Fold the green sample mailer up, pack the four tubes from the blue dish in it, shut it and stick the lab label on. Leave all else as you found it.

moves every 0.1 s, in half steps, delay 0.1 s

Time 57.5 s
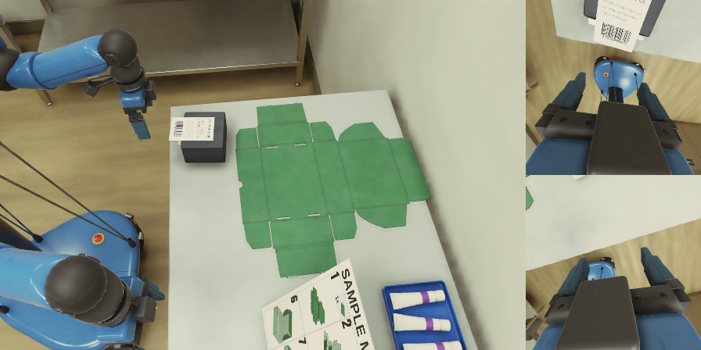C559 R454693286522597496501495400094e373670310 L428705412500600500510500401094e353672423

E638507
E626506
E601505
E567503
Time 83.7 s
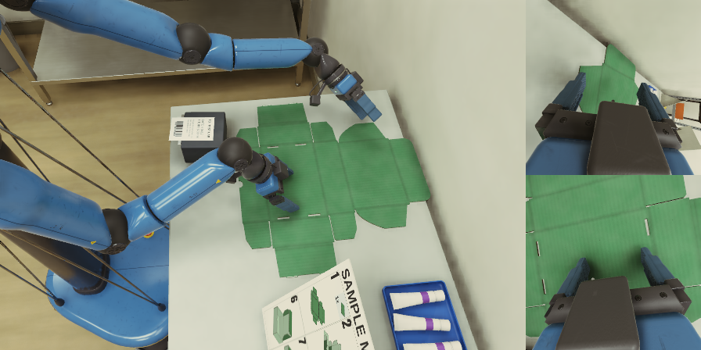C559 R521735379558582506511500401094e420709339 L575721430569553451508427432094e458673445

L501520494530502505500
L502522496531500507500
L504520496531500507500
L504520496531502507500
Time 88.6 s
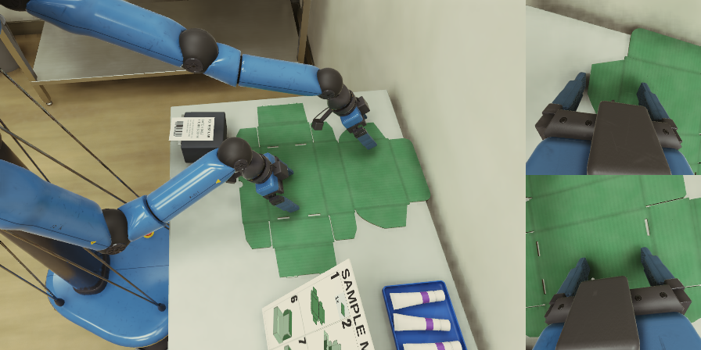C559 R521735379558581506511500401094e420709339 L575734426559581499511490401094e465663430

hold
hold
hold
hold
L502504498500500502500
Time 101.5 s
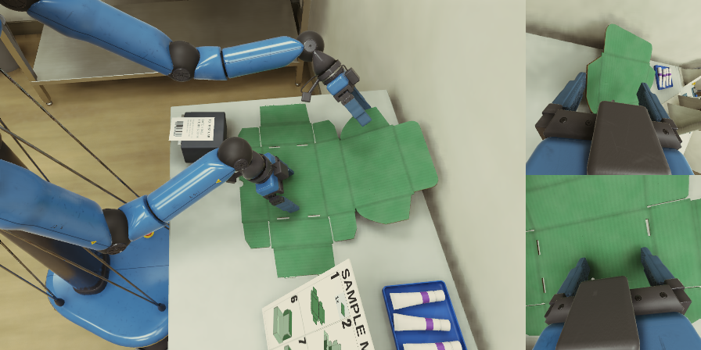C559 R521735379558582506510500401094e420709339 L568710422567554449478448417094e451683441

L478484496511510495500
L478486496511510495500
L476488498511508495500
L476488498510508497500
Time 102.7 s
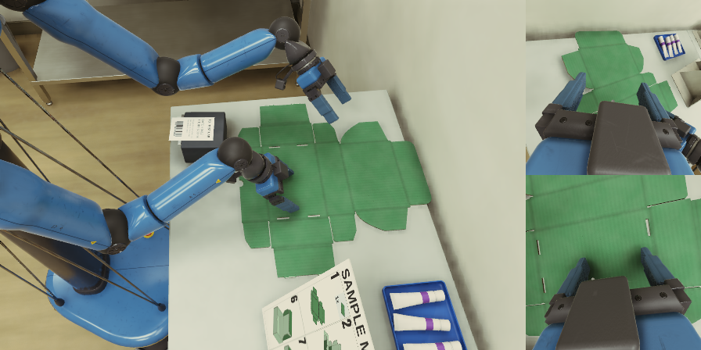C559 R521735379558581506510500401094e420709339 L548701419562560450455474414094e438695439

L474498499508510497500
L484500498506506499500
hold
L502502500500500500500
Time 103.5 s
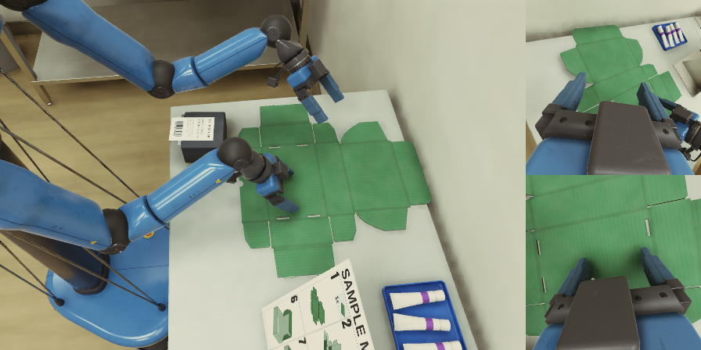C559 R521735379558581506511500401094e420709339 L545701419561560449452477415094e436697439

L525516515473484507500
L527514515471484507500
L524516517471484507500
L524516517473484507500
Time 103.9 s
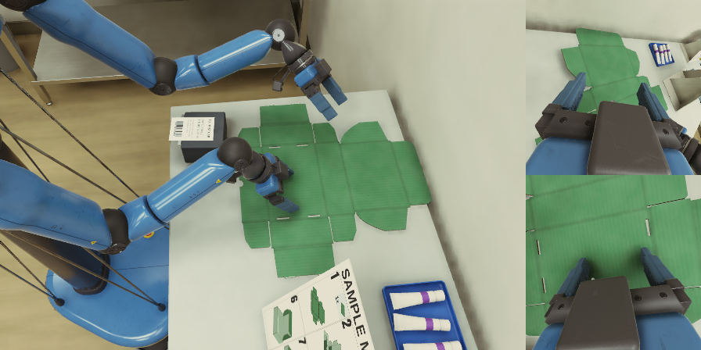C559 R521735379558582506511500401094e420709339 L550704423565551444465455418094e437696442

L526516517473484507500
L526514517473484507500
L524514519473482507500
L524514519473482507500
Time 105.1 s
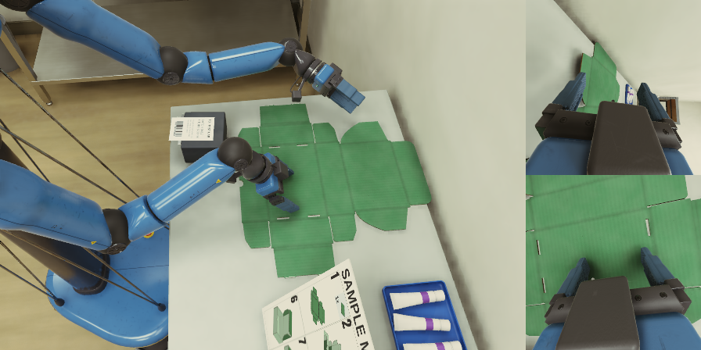C559 R521735379558582506511500401094e420709339 L565713433579529445499412452094e441691446

L518530502500500500500
L516532502
L516532502
L516530502
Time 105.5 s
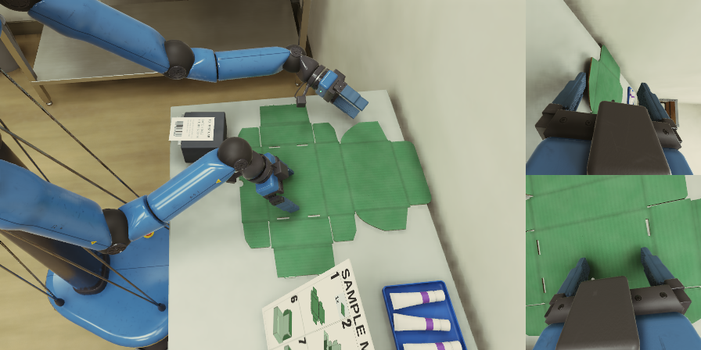C559 R521735379558582506511500401094e420709339 L569720434579528445499412453094e447686448

L511520491
L506508483
L504504478
L502502478
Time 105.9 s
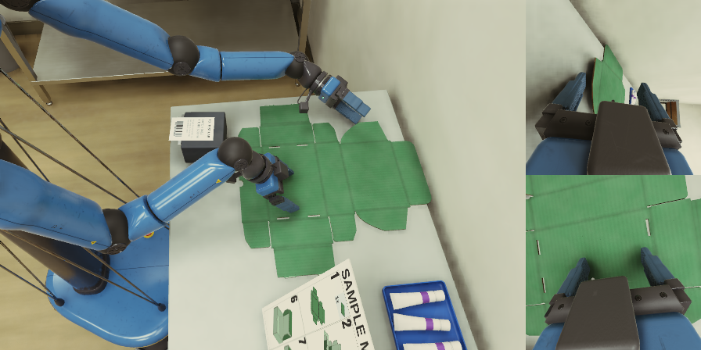C559 R521735379558582506511500401094e420709339 L570723431579529446499412453094e449684447

L502502478
L502502478
L500502478
L498502478
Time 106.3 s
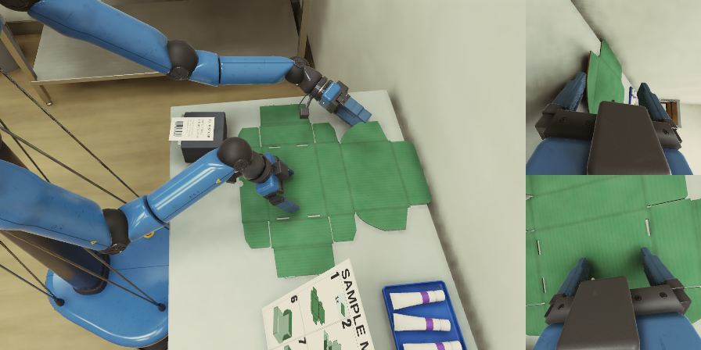C559 R521735379558582506511500401094e420709339 L570723426579529446500412453094e448686444

L499502476
L497502476
L496502477
L496500477
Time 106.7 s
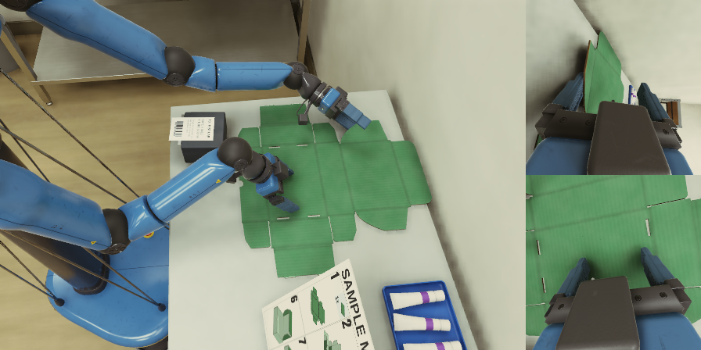C559 R521735379558582506511500401094e420709339 L569723421579529446500412452094e446688442

L498502482
hold
hold
hold
L500494500501502494500
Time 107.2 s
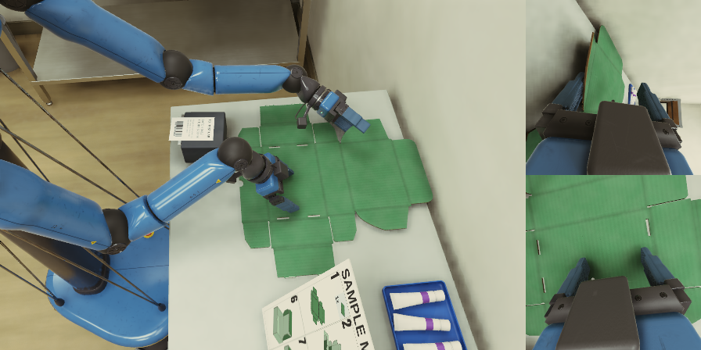C559 R521735379558582506511500401094e420709339 L568723419579529446500412453094e445689440

L498486498501502486500
L496482498500502482500
L492482497502504484500
L492482499503508486500
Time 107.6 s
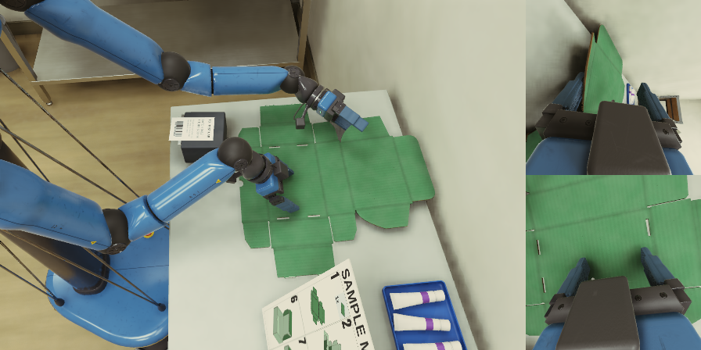C559 R521735379558582506511500401094e420709339 L567720418580523445491413452094e443691440

L490482499503512486500
L490482499503514486500
L490484499503514488500
L488484499505514488500
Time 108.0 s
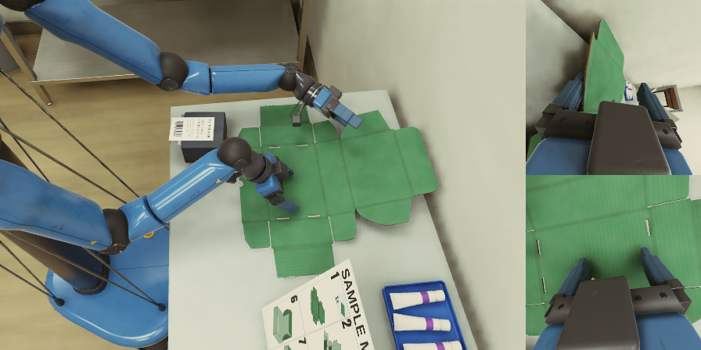C559 R521735379558582506511500401094e420709339 L564716418577515438477416451094e442691442

L486484499507512489500
L486486499507512489500
L486488499507514489500
L486488499507514489500
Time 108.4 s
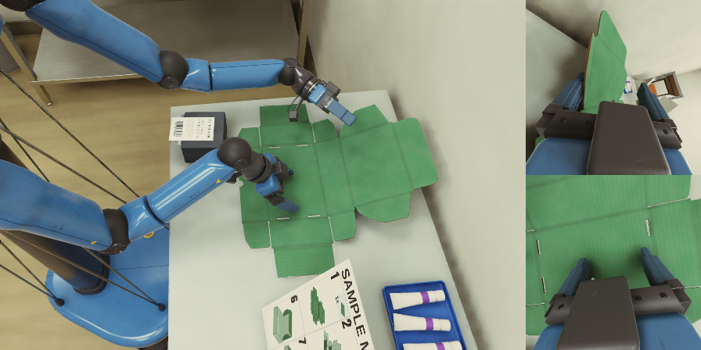C559 R521735379557582506511500401094e420709339 L561713418573512432466421450094e442692443

L486488499507512489500
L484488498507512489500
L484488498509512489500
L482490498509512489500
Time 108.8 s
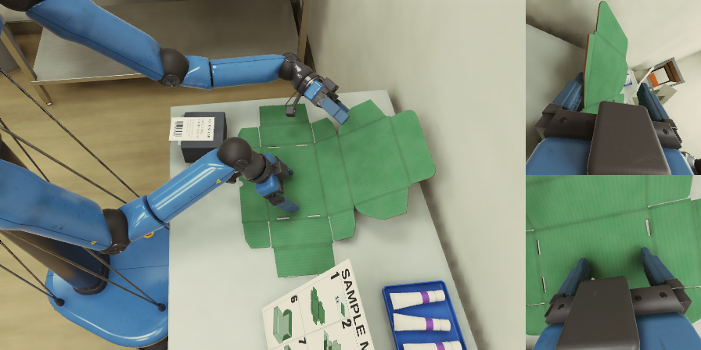C559 R521735379557582506511500401094e420709339 L557710417566510425453428449094e442691445

L482490498509510489500
L482490498511510489500
L484492498509510491500
L490496499505506494500
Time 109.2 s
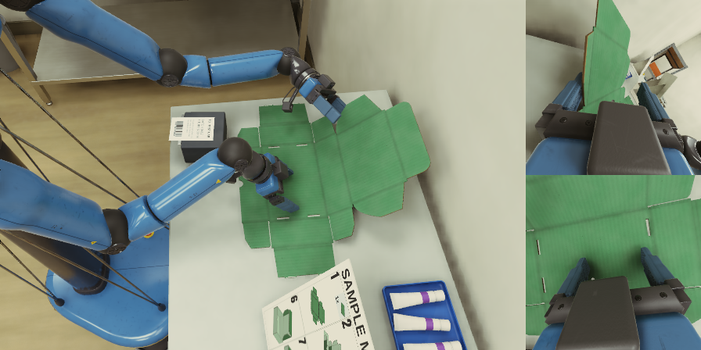C559 R520735379557582506511500401094e420709339 L553707417561511421443437447094e440692446

hold
hold
hold
L492500499506506497500
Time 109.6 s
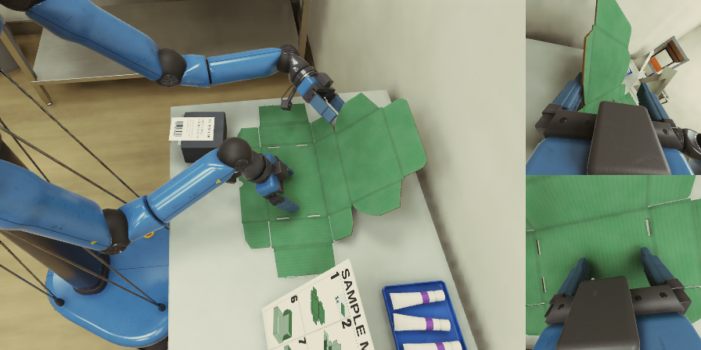C559 R520735379557582506511500401094e420709339 L552707417560511420441438448094e440693446

L482500500511510493500
L478498500513510491500
L478496500513510489500
L478494500513510487500
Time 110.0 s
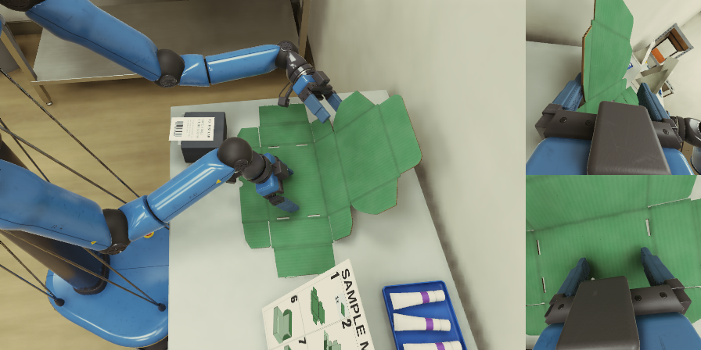C559 R520735379557582506511500401094e420709339 L547706417555515417433448447094e438694446

L478496500513510487495
L480498500513508489500
L480500502515508490490
L482502502515508488500
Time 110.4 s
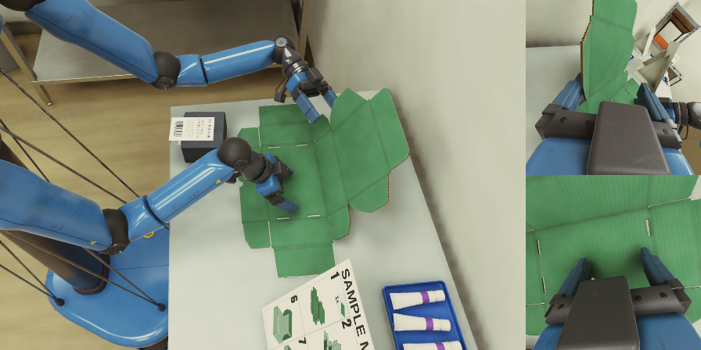C559 R520735379557582506511500401094e420709339 L543705417551518416426459446094e436695446

L482502502515506488489
L482504502515506490500
L482504500515506490495
L482504500515506490500
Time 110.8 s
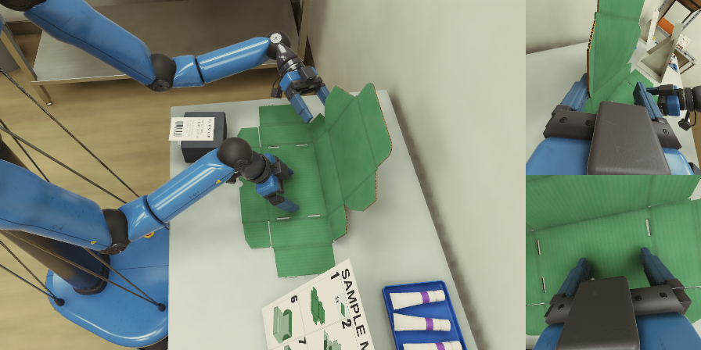C559 R520735379557582506511500401094e420709339 L538705418549524417420474445074e433698446

L482506500515506488494
L484506500515504488500
L484506500517504490494
L484508500517502490500
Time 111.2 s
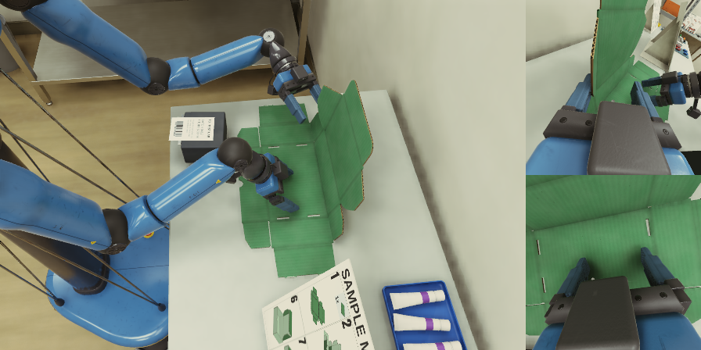C559 R520735379557582506511500401094e420709339 L534706418550529418417487445064e430700445

L484508500517502490494
L484508502517502490500
L486508503515502488494
L484510502515500488500
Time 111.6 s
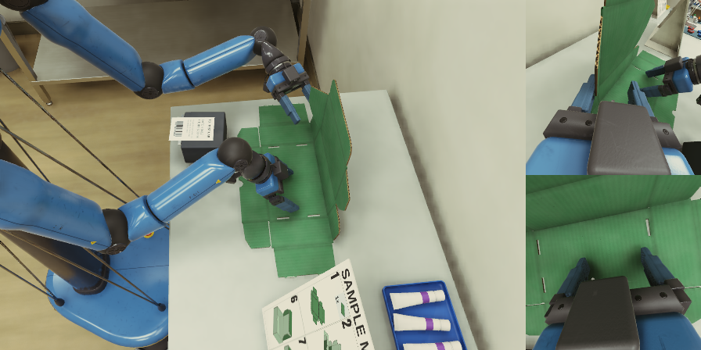C559 R520735379557582506511500401094e420709339 L530707419552536422416504445052e424703444

L484510502517500490500
L484510500517498490500
L484512500515498488500
L482514500515498488500
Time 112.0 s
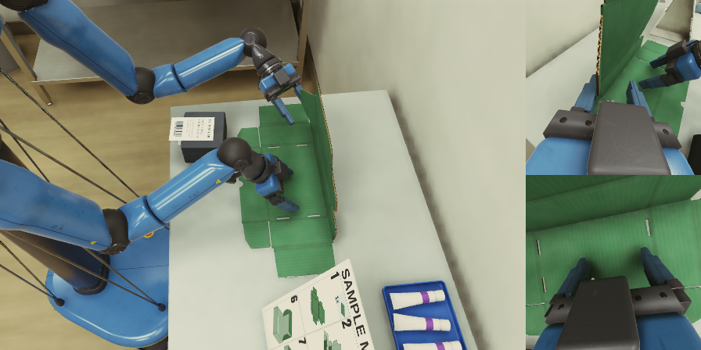C559 R520735379557582506511500401094e420709339 L525709419557540428418518446052e418706442

L482514500515496488503
L482514498515496490500
L484514498515496490500
L484516498515496488500
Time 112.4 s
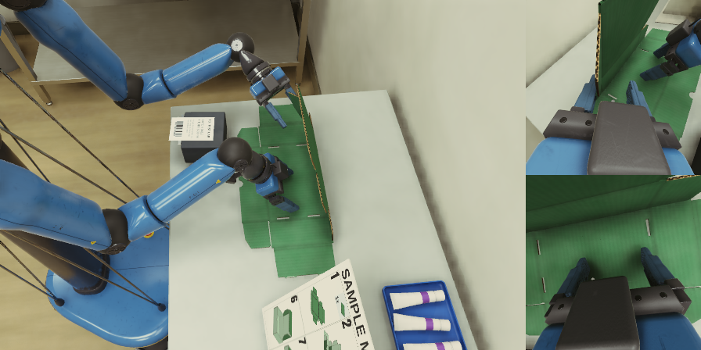C559 R520735379557582506511500401094e420709339 L521711419562543434422530446055e412709440

L486516499515494490494
L492512497509496495500
L498506498502500498500
L502504498500502500505
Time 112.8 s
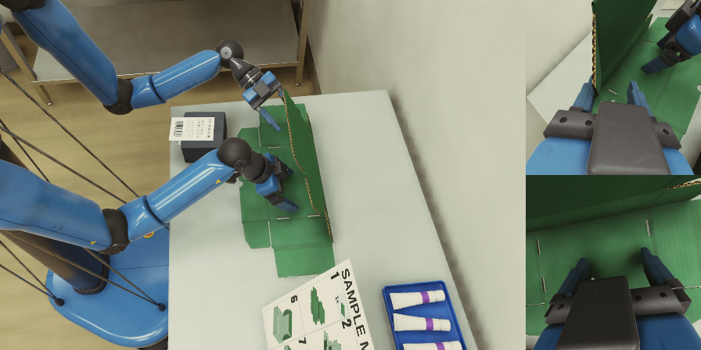C559 R520735379557582506511500401094e420709339 L518714419567543440426540446050e405711437

L504502498
hold
hold
hold
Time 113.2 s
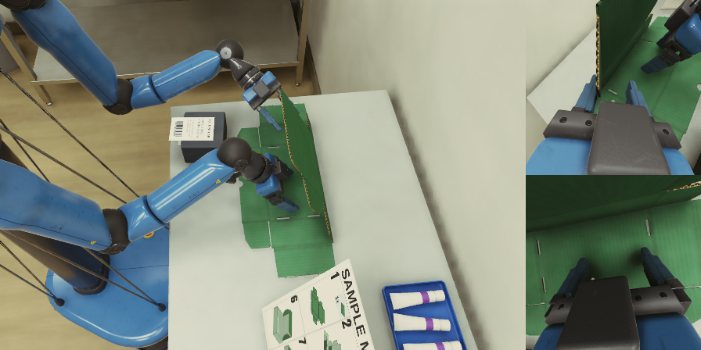C559 R520735379557582506511500401094e420709339 L518714419567543440426540446051e405711437

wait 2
L514494499491504507500
L524486500482506514500
L528484501480508518500
L528486501480508516504
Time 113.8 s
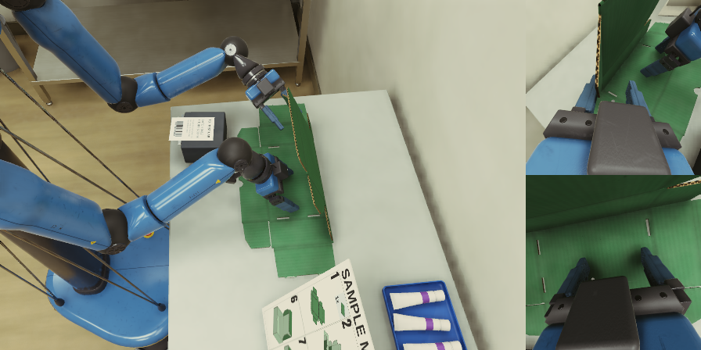C559 R520735379557582506511500401094e420709339 L521712419562542434422531446050e412709440

L530486501480506516500
L530488501480504516508
L526490499480502516500
L524492497478502516507
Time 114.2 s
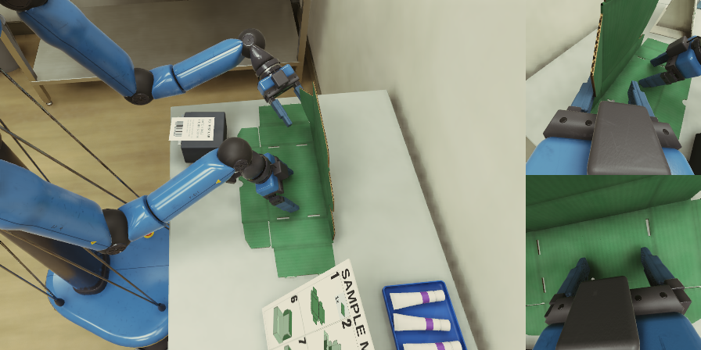C559 R520735379557582506511500401094e420709339 L527709419555539426417515446058e420705442

L524492497478502516500
L526492497478500516506
L526494497478498516500
L524496497480498516500
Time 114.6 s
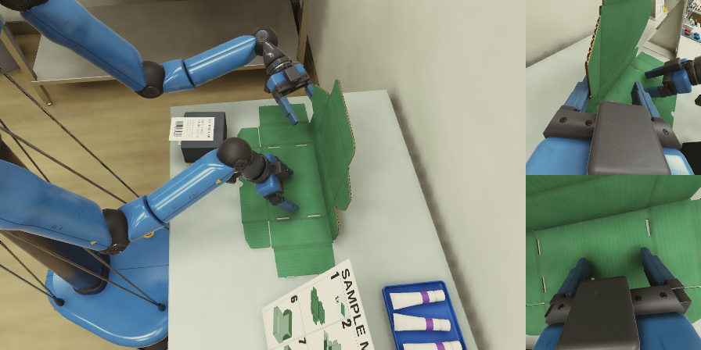C559 R520735379557582506511500401094e420709339 L532707418550533420416496446072e427702445

L516498498489498509500
hold
hold
hold
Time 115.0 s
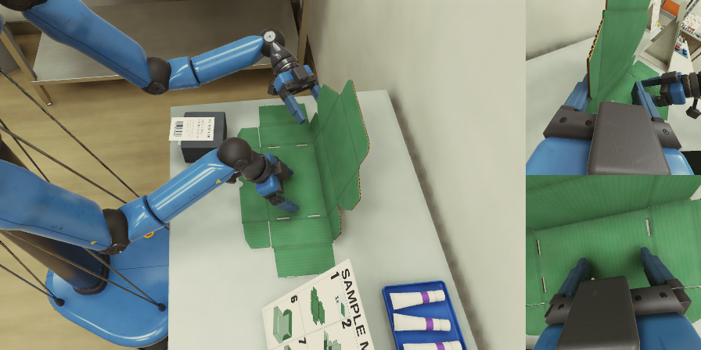C559 R520735379557582506511500401094e420709339 L535706418549529418417485446072e430700445

hold
L514500499489498507507
L524498499481494512513
L526498497480494516500
L524498497482494514500
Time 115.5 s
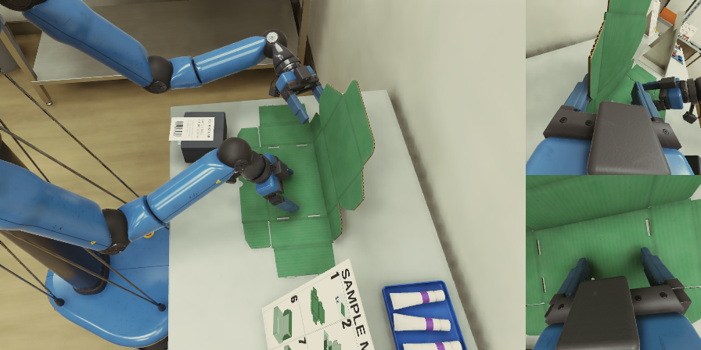C559 R520735379557582506511500401094e420709339 L538705417549524416420475445074e433698446

L518498500489496509500
L508502501496498504500
hold
hold
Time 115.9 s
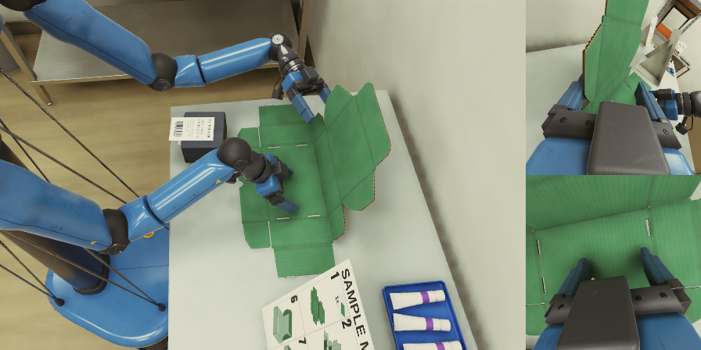C559 R520735379557582506511500401094e420709339 L540705417550521416423467446085e434697446

hold
hold
R498520500500500500500
R498518500501500494500
R498518500501500490500
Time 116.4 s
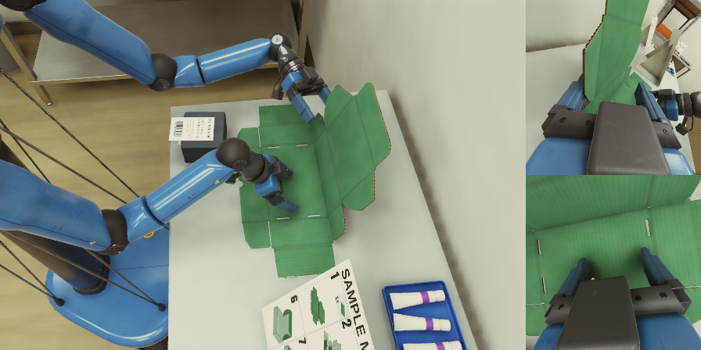C559 R520735379560580507511500401094e418710338 L540705417550521416423467446085e434697446

R498516500501500490500
R498516500501500490500
R498516500501500490500
R498516500501498492500
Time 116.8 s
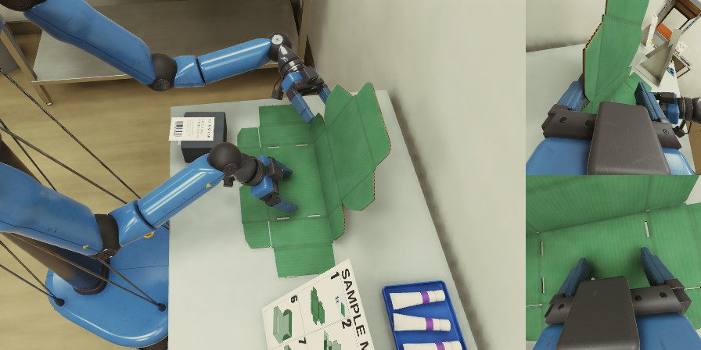C559 R520734379567573508511500401094e414711337 L540705417550521416423467446085e434697446

hold
hold
R498518500500500504500 L490498503507502495497
L477496506513504489492
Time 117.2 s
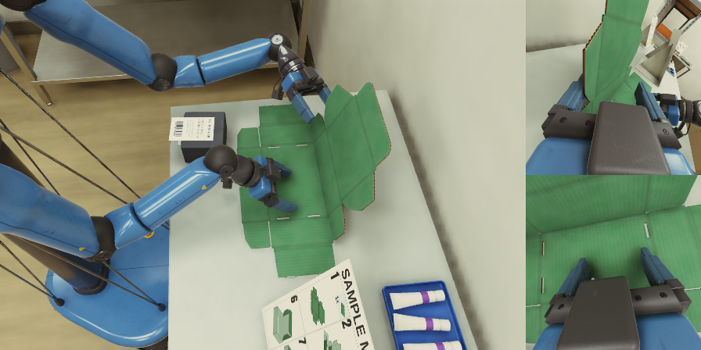C559 R520734379570571508512500401094e412712336 L540705417550521416423468446085e434697446

L475500505517504488500
L480504502517504488492
L482506500515504490500
L484506502515502490496
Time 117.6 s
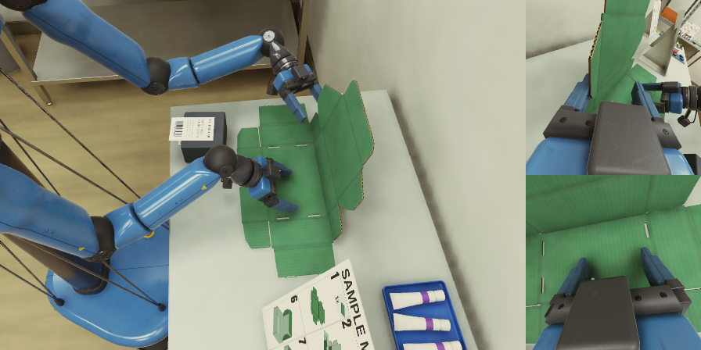C559 R520734379570571508512500401094e412712335 L534705418550527418419482445072e430700445

L484506502517502488500
L482508502517502490495
L484508502515502490500
L484510502515500490495
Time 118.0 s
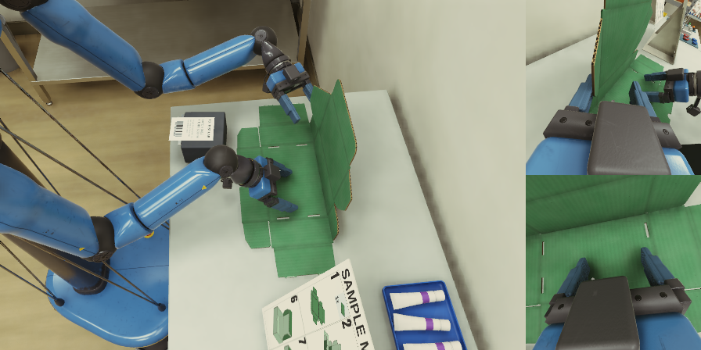C559 R520734379570571508512500401094e412712335 L530706418551533421417496444063e426702444

L484510502517500488500
L484510502517500488495
L486510503515498490500
L486512503515498490496
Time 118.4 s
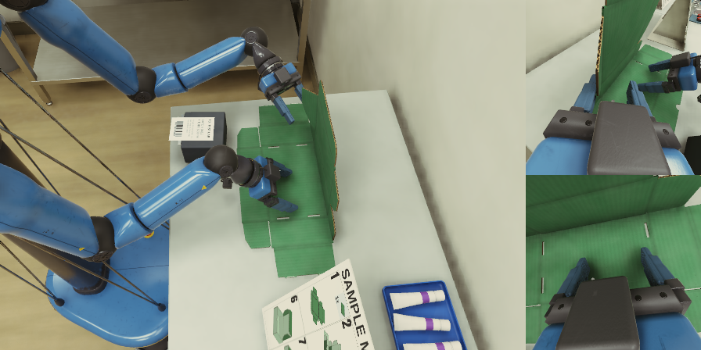C559 R520734379570571508512500401094e412712335 L526708419556538426418512444053e419706442

L486512503515498488500
L486512503515496488495
L488514503515496490500
L488514501515496490495
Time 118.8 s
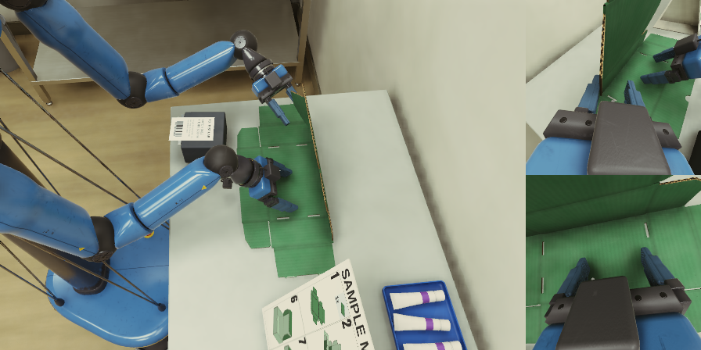C559 R520734379570571508512500401094e412712335 L522711420561542433421527445045e413709440

L488514501515496490500
L490514501515494488495
L492514501515494488500
L490516499515494490495
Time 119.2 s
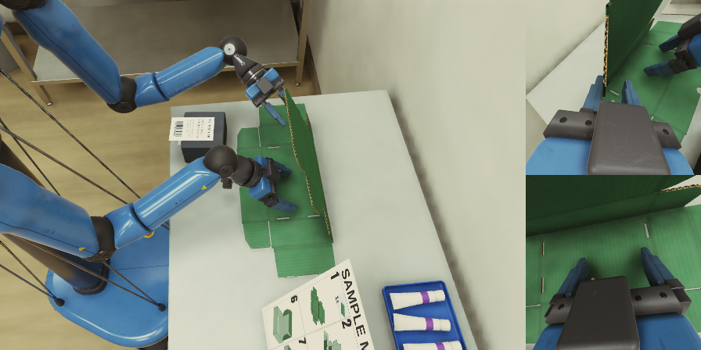C559 R520734379570571508512500401094e412712335 L519713420568543440426540446036e406711438

L490516499513492489500
L492516499513492489500
L492518499513492489500
L490520499513492487500
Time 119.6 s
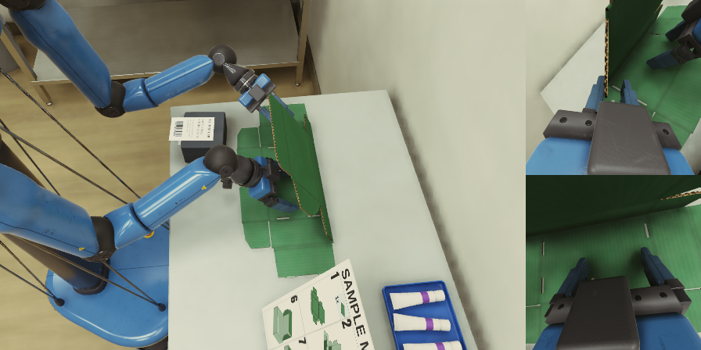C559 R520734379570571508512500401094e412712335 L517716420574543448433551446031e400712436

L488520497513492487500
L490518497513492489500
L496512498507494495500
hold
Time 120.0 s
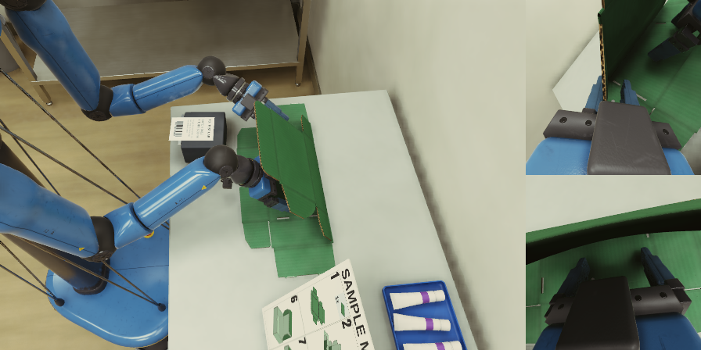C559 R520734379570570508512500401094e412712335 L514719420581540457441561447031e391714434

L502504498
hold
hold
L510494499493506507500
L516486500486512515504
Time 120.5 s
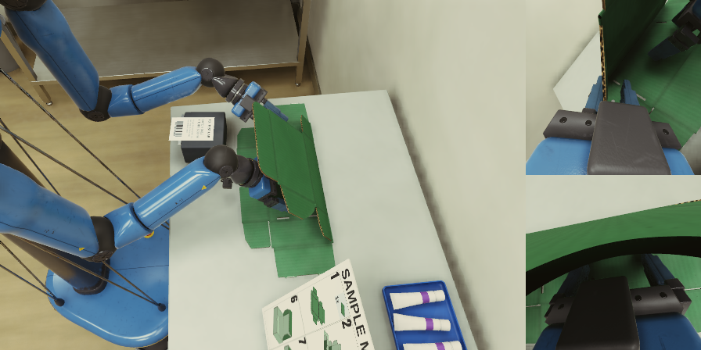C559 R520734379570571508512500401094e412712335 L514719420581540457441561447031e392713434

L520480500484512516500
L518482500484510514507
L516484500484510514500
L514486499482510514506
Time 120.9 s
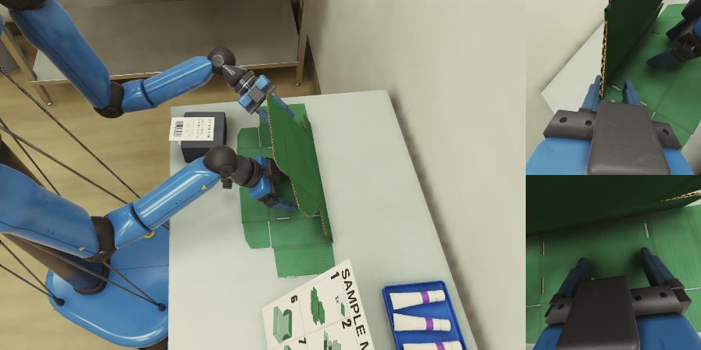C559 R520734379570571508512500401094e412712335 L518715420572543445431547446038e403712437

L516484500482508514500
L516486500482508514505
L518486498482508514500
L518488498482506514505
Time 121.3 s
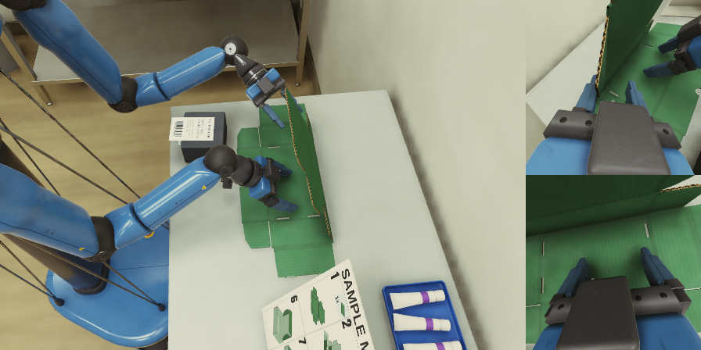C559 R520734379570571508512500401094e412712335 L521712420564542436423534445049e409710439

L520488498482504514500
L520488498480504514506
L522488498480504514500
L522490498480502514505
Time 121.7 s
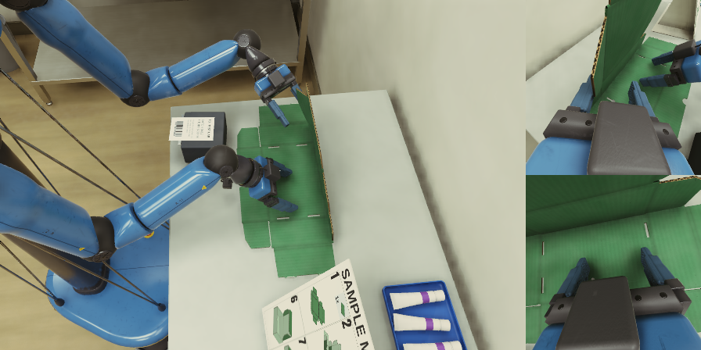C559 R520734379570571508512500401094e412712335 L525709419557539428418517445060e417707442

L522490498480500514500
L522492498480500514506
L524492497480500514500
L524494497480500514505
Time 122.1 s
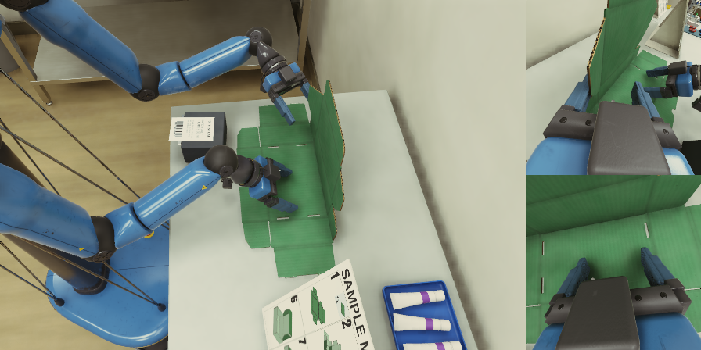C559 R520734379570571508512500401094e412712335 L530706419552533421417498444071e425703444

L524494497480498514500
L524496499480496514506
L526496499482496514500
L524496499483496512500
